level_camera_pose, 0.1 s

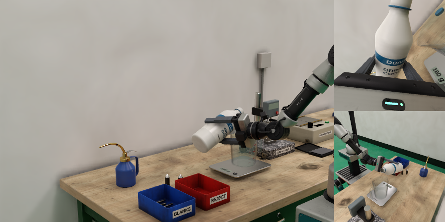R 167 499 1766, -82 14 55, 31 92 23, 84. Camera 689, 0 23 97, 100 2 0
R542625691418514555531592523084

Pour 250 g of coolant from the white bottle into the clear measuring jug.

R541623690417510555523596517074
